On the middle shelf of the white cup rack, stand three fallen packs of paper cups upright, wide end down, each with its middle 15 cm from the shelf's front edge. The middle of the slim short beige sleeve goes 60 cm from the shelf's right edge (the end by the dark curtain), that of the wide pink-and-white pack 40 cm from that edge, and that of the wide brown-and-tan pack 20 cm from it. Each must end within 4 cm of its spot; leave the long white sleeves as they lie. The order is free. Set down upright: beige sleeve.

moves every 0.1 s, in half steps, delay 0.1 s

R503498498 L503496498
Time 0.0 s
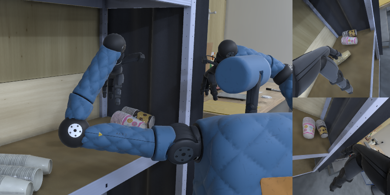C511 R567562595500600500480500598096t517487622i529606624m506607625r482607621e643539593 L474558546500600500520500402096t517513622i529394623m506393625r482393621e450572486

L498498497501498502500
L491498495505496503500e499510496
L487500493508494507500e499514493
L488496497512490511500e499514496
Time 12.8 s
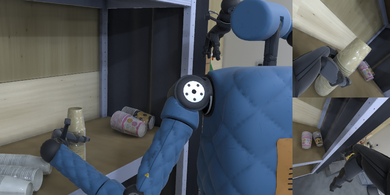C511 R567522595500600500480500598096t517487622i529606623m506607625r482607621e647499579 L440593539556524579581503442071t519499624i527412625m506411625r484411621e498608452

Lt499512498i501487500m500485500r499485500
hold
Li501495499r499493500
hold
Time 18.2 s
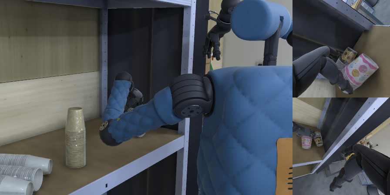C511 R567522595500600500480500598096t517487622i529606623m506607625r482607621e647498579 L484590631476588541440520422096t517513622i529394624m506393625r482393621e474585525

L501568507
L502570509
L502560509
L502546509
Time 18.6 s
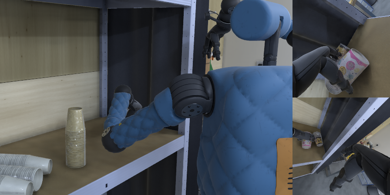C511 R567522595500600500480500598096t517487622i529606623m506607625r482607621e647499579 L484605633476588541440520422096t517513622i529394624m506393625r482393621e477590523

L501528504
L501516502
hold
hold
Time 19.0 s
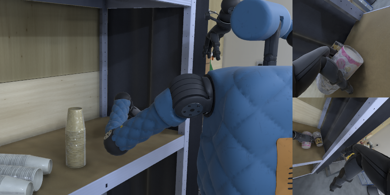C511 R567522595500600500480500598096t517487622i529606623m506607625r482607621e646498579 L484610634476588541440520422096t517513622i529394623m506393625r482393621e478591523

hold
Lt500495502i500504502m500505500r500505500
hold
Li500504501r500505500
Lt500499500i499506500m500504500r500505500
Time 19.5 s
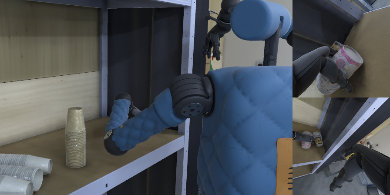C511 R567522595500600500480500598096t517487622i529606623m506607625r482607621e646499579 L484610634476588541440520422095t517509623i529398625m506397625r482398621e478591523

Lm500504500r500501500
Li500504500m500504500
Li500505500m500504500
Lm500504500
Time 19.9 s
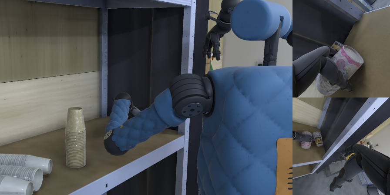C511 R567522595500600500480500598096t517487622i529606623m506607625r482607621e646499579 L484610634476588541440520422089t517509623i528405625m506402625r483399621e478591523

Li500504500m500505500
Li500504500m500500499
L503492498i500505500m500499500
L505482496499496496500e508504507
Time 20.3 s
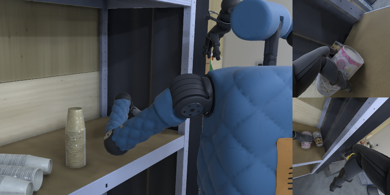C511 R567522595500600500480500598096t517487622i529606623m506607625r482607621e646499579 L484610634476588541440520422087t517510623i528410625m506404624r483399621e478591523

L505470491500490490500t500485503i500504500m500504500r500502500
L506462482502486486500t500473503i499510500m500508500r500503501
L503456475502482483500t501465502i499516500m500510500r500505501
L500458472501480482500t501471501i499519500m500510500r500504501
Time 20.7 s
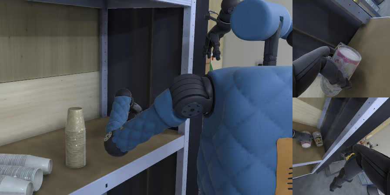C511 R567522595500600500480500598096t517487622i529606623m506607625r482607621e646499579 L484603630481590539451526417077t517501624i528410624m506405625r483402622e478593521

L498464471502480483500i498520499m500512499
L497472474502484486500i498521499m500513499r500503500
L499482483500490490500t502473500
L501490492
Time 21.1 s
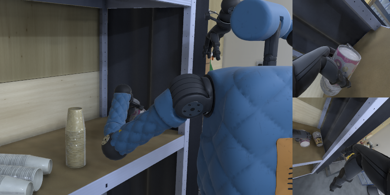C511 R567522595500600500480500598096t517487622i529606623m506607625r482607621e646499579 L484597626486591538465531412076t517501624i527411625m506406624r483403622e477594518

hold
hold
L506490488499494496500
L507482474498488491500
L506474462499482486500
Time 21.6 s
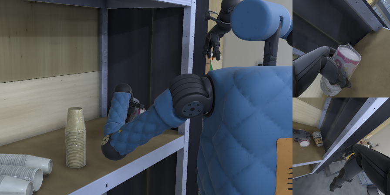C511 R567522595500600500480500598096t517487622i529606623m506607625r482607621e646499579 L484596624488592537469531410076t517501624i527411625m506406624r483404622e476594517

L502470455498476481500
L499468450497472480500
L496468450498472478500
L493470452501474479500
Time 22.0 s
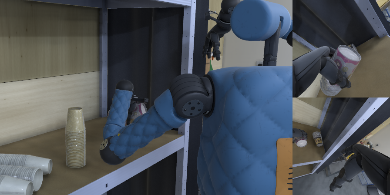C511 R567522595500600500480500598096t517487622i529606623m506607625r482607621e647499579 L484590614494594534491533406076t517501624i527411625m506406624r483404622e476597511

L490474455503474478500
L487476454504474476500
L488480456503474475500
L486484460503476475500
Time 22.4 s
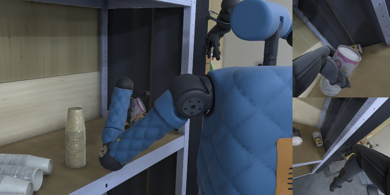C511 R567522595500600500480500598096t517487622i529606623m506607625r482607621e647499579 L481585604505593536516535408076t517501624i527411625m506406624r483404622e477600505

L485486461506476475500
L486488463509478475500
L485490466509480473500t503473500m500511500r500503500
L485494468509480473500
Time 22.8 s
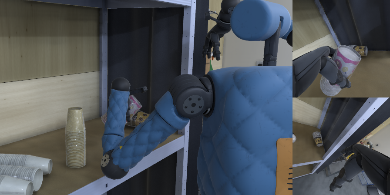C511 R567522595500600500480500598096t517487622i529606623m506607625r482607621e647499579 L478583596516589543539534414076t517501624i527411625m506406624r483404621e480605499

L484498470509480473500
L485500471510482471500
L486502473510484471500
L487506474510484471500
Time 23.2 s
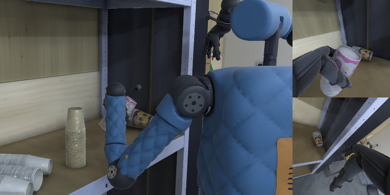C511 R567522595500600500480500598096t517487622i529606623m506607625r482607621e647499579 L474583590529580552558529424076t518501624i527411625m506407625r483405621e487610494

L489508476510484471500
L487510477509484470500e545524495
L485512478511486468500e544522498
L487514480511486468500
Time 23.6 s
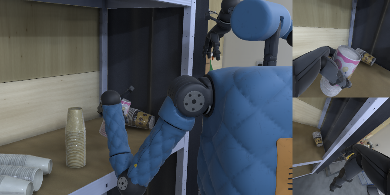C511 R567522595500600500480500598096t517487622i529606623m506607625r482607621e647499579 L471585585539568562572519434076t518501624i527411625m506407625r483405621e497616492

L488518482509486470500
L490518485509488473500
L492518486509490475500
L494520489505492481500
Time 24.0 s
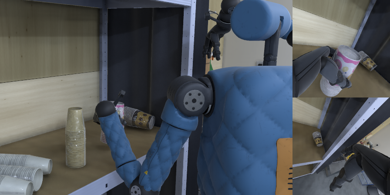C511 R567522595500600500480500598096t517487622i529606623m506607625r482607621e647499579 L469589582546553571581506442076t518501624i527411625m506407625r483405621e505620490

L495520491503494488500
L498520494
L503522498
L504520499
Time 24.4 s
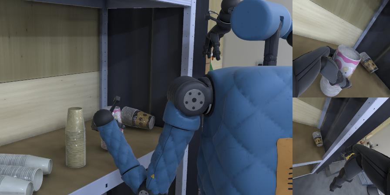C511 R567522595500600500480500598096t517487622i529606623m506607625r482607621e646499579 L467594581548547574584501445076t518501624i527411625m506407625r483405621e509621488

L502514499500500500500e499500486
Lt501473500i499518499r499503500e493498485
L500508497
hold
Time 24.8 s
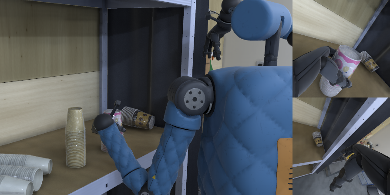C511 R567522594500600500480500598096t517487622i529606623m506607625r482607621e646499579 L468596581548547574584502445076t518501624i527412625m506407625r483405621e509621486

hold
Lt500480501i499514500m500507500r500503500
L500506497t500493501i500505500m500502500r500501500
Lt500501500i500499500m500499500r500499500
L502504499t500501500i500499500m500499500r500498500
Lt499501500i500498500m500498500r500498500
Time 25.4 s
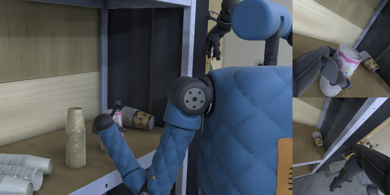C511 R567522595500600500480500598096t517487622i529606623m506607625r482607621e646499579 L468597581548547574584502445081t519505623i528409625m506405625r483404621e509621486

Lt499501500i500498500m500498500r500497500
Lt499503500i501493500m500495500r500495500
L502498499t499508498i501487499m500489500r499494500
Lt498508498r499494500
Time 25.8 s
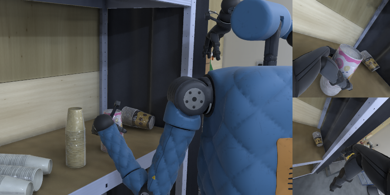C511 R567522595500600500480500598096t517487622i529606623m506607625r482607621e646499579 L468597581548548574584501445093t518509623i528401625m506399625r483399621e509621486

Lt499505499i500495500r500495500
Lt499501500i500497500r500496500
hold
hold
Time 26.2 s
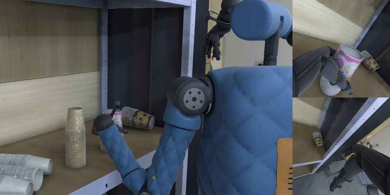C511 R567522595500600500480500598096t517487622i529606623m506607625r482607621e646499579 L468597581548548574584501445096t517514621i529395624m506393625r482393621e509621486

hold
L502494499
L502492499t500498501i500498499
L502490496
L501480494502500503500i500497499
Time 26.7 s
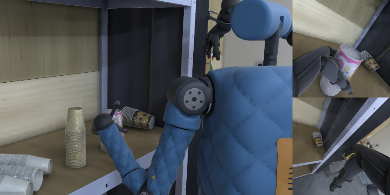C511 R567522595500600500480500598096t517487622i529606623m506607625r482607621e646499579 L468596581548547574584501445096t517513622i529396624m506393625r482393621e509621486

L499468493506502508500
L497454492508506514500t500501500i500497499
L497446492511508520500
L503446495511508524500
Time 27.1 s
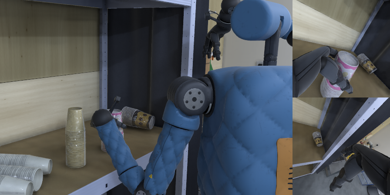C511 R567522595500600500480500598096t517487622i529606623m506607625r482607621e646499579 L466588580546548575581512442096t517513622i529393623m506393625r482393621e504619486

L512448496514510527500i500501500
L520456499515512529500
L527464504515512532500
L533472509515510532500
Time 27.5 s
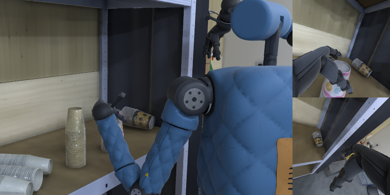C511 R567522595500600500480500598096t517487622i529606623m506607625r482607621e647499579 L470579580541550576570536439096t517513622i529394623m506393625r482393621e502618485

L537478511513508533500
L541482513513508533500e515506503
L541486516513508533500e517506505
L542492520512508534500
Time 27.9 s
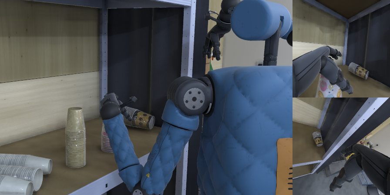C511 R567522595500600500480500598096t517487622i529606623m506607625r482607621e647499579 L478575583533551579555558440096t517513622i529394623m506393625r482393621e505619485

L544496524510506535500
L547498527507504535500
L546500530507504535500
L546500535506504536500
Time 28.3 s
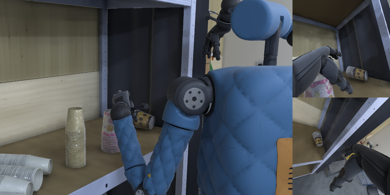C511 R567522595500600500480500598096t517487622i529606623m506607625r482607621e646499579 L487575590522554581534574442096t517513622i529394623m506393625r482393621e507620485

L545504538503504536500
L545506544500504536500
L544506549499504537500
L541508554496502537500
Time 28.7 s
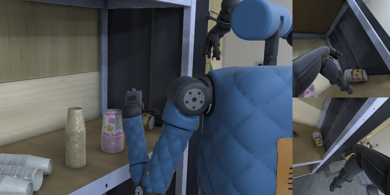C511 R567522595500600500480500598096t517487622i529606623m506607625r482607621e646499579 L496577600509557581510581442096t517513622i529394623m506393625r482393621e506620491

L538512557490502536500e502496560
L536512561486502534500e499490567
L531510565485502532500e491484569
L525510567484504531500e484476574
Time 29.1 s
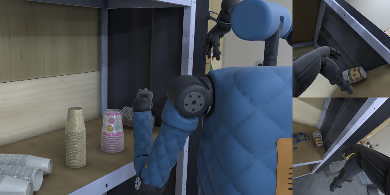C511 R567522595500600500480500598096t517487622i529606623m506607625r482607621e646499579 L503581614493565576489575435096t517513622i529394623m506393625r482393621e506618504

L520512571480506529500
L513510574477506529500
L509510575476506527500
L501510576475508523500
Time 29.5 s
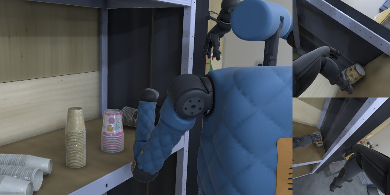C511 R567522595500600500480500598096t517487622i529606623m506607625r482607621e646499579 L506584630481574564471558424096t517513622i529394623m506393625r482393621e501609522

L493508577473508521500
L484506579473510521500
L478506579472512520500
L469504573474512518500
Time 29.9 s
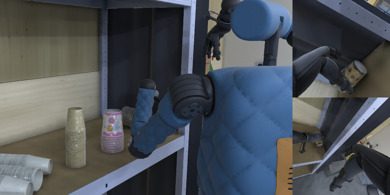C511 R567522595500600500480500598096t517487622i529606623m506607625r482607621e646499579 L502587648472583549457534417096t517513622i529394623m506393625r482393621e497594539

L465500566478510515500
L469498548485508507500
L477496529491506505500
L487496513
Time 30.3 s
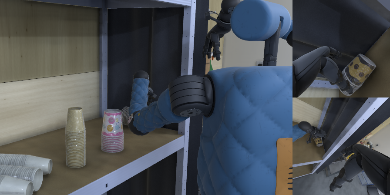C511 R567522595500600500480500598096t517487622i529606623m506607625r482607621e646499579 L494588659467586539449519416096t517513622i529394623m506393625r482393621e497579550

hold
hold
hold
hold
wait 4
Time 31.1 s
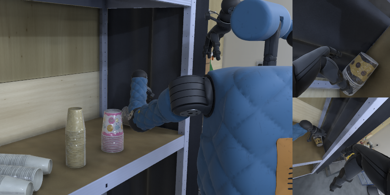C511 R567522595500600500480500598096t517487622i529606623m506607625r482607621e646499579 L494588660467586540449519416096t517513622i529394623m506393625r482393621e497579550

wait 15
L498522501500492500500
L497548505500486500500
L496566508500486500500
L493568511500490500500
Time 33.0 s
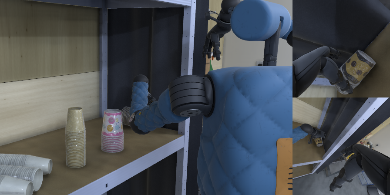C511 R567522595500600500480500598096t517487622i529606623m506607625r482607621e646499579 L493598661465586537456519412096t517513622i529394623m506393625r482393621e499582550

L493560508500494500500
L498546507
L501528504
L501514502
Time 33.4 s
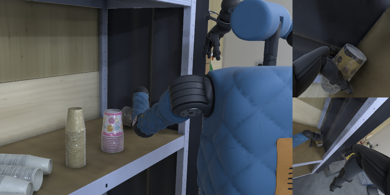C511 R567522595500600500480500598096t517487622i529606623m506607625r482607621e646499579 L492609663464586536458519411096t517513622i529394623m506393625r482393621e501584550

hold
hold
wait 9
Lt500490502i499509502m500504500r500504500
Lt500489502i499510502m500505500r500505500
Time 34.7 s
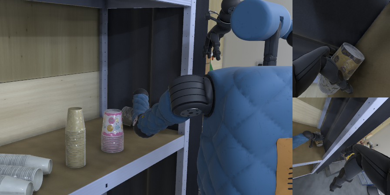C511 R567522595500600500480500598096t517487622i529606623m506607625r482607621e646499579 L491610663464586536458519411096t517513622i529395623m506393625r482393621e502584550

Li499508501m500505500r500505500
Lt500499500i500499500m500505500r500505500
Lt500501500i500498500m500505500r500505500
Lm500505500r500505500
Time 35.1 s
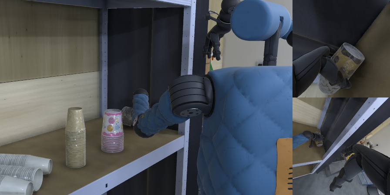C511 R567522595500600500480500598096t517487622i529606623m506607625r482607621e646499579 L491610663464586536458519411087t517504623i528401625m506400625r483400621e502584550

Lm500505500r500499500
Lm500501500
Lt500489502i500505501m500501500r500502500
L502494496t500478502i499511502m500505500
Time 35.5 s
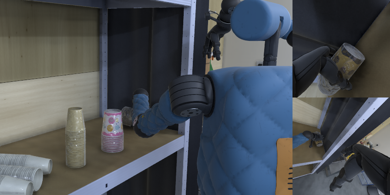C511 R567522595500600500480500598096t517487622i529606623m506607625r482607621e646499579 L492610663464586536458519411087t517505624i528402625m506402624r483400621e502584550

L502486496499498496500t501468501i499517502m500510500r500505501
L502476493498494491500m500511500r500506501
L507468489498490484500t501472500i499515501m500512500
L509464485497486477500i499514501m500511500
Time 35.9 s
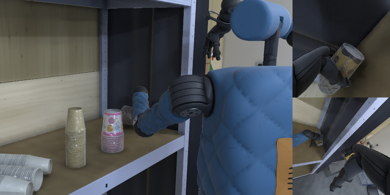C511 R567522595500600500480500598096t517487622i529606623m506607625r482607621e646499579 L492606662468589533463521409079t517500624i528406625m506403625r483402621e501583550

L512466483496484475500i499513501
L513472482496482475500
L513476482497482474500
L512478483497482474500
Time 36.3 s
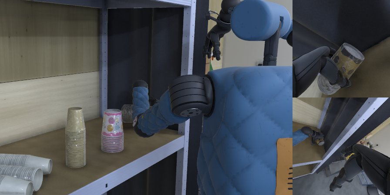C511 R567522595500600500480500598096t517487622i529606623m506607625r482607621e646499579 L495601659483595527480524405078t517500624i528407625m506404625r483402621e502584550

L511480481499482476500
L512482480500482477500
L511486481499484480500e495504494
L507488487499488486500e492498496
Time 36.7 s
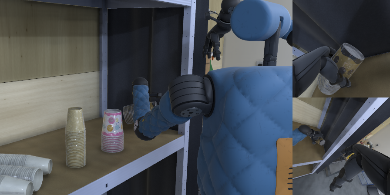C511 R567522595500600500480500598096t517487622i529606623m506607625r482607621e646498579 L497598655496597525498525403078t517500624i528407625m506404625r483402621e502586548

hold
hold
hold
hold
L504492492501496494500
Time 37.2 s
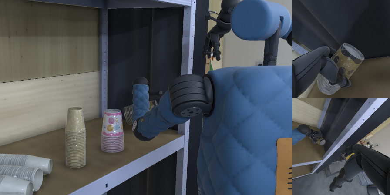C511 R567522595500600500480500598096t517487622i529606623m506607625r482607621e647498579 L498597654499597525501525403078t517500624i528407625m506404625r483402621e501586548

L506490485500490487500
L507488479502484480500
L507486477503480478500
L509488473503478475500
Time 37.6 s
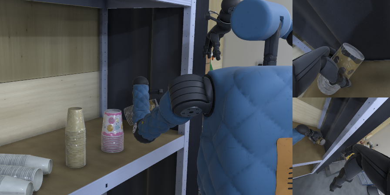C511 R567522595500600500480500598096t517487622i529606623m506607625r482607621e647498579 L499596651507596526512525404078t517500624i528407625m506404625r483402621e502590545

L508488471504478473500
L502488470506478472500e494524477
L502488470506478472500e490522475
L501490469506478472500e501526476
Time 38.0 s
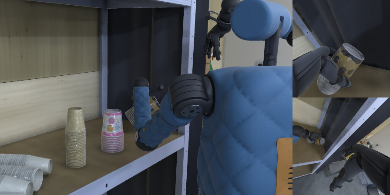C511 R567522595500600500480500598096t517487622i529606623m506607625r482607621e646499579 L500593645522592532534524409078t517500624i528407625m506404625r483402621e502596540

L499490470509476473500
L499492470509478473500i500512501r500506501e512528473
L496492470510478474500e497524467
L495492468512478473500e499526467
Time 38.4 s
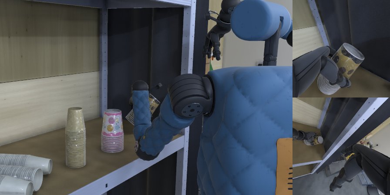C511 R567522595500600500480500598096t517487622i529606623m506607625r482607621e646498579 L500592639535583543554520418078t517500624i528407625m506404625r483402621e503603533

L495496468512480473500e512530470
L495496471512480473500i500511502r500505501e504526466
L495496471513480474500i500511502r500505501e503524465
L494496469514480473500i500512501r499505501e509524463
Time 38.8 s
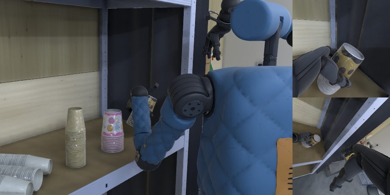C511 R567522595500600500480500598096t517487622i529606623m506607625r482607621e646499579 L498591633542571556570514430078t517500624i528406626m506404625r483402621e505609525

L494498469514480473500i500514501r499505501e504522461
L492498471514482473500i500513501r499505501e511522463
L490502472514482473500i500512501r499505501e513522464
L493504475513484474500i500512501r499505501e506518462
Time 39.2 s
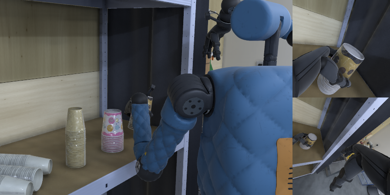C511 R567522595500600500480500598096t517487622i529606623m506607625r482607621e646499579 L496591627546554570582505442078t516500624i528407625m506404625r483402621e507614516

L494506479513486477500i500512501r499505500e500514464
L495510484510490484500i500511501r499504500e499510470
L498516488505494491500i500511501r499505500e499508476
L502518493t502473500i500511501r499506501
